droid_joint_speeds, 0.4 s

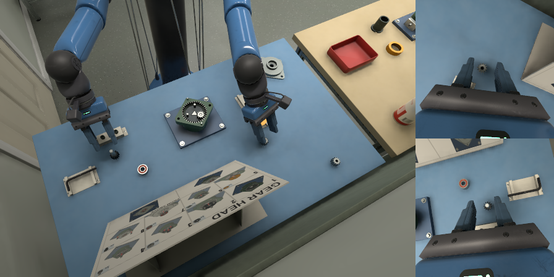R joints 14 -8 111 16 -71 153, 501 -263 96, 57 12 -82, 20 -98 0, 40. L joints -10 3 94 -23 -69 -139, 562 214 66, 51 28 -81, 48 -88 0, 45. Torso joints 804. Base. Camera 832 -62 763, -38 12 -92, 23 97 3

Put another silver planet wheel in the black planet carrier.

[0.00, 0.00, 0.00, 0.00, 0.00, 0.00, 0.58, 0.18, -0.07, -0.05, 0.37, 0.34, -0.72, 0.53, 0.000, 0.000, 0.000, 0.000]
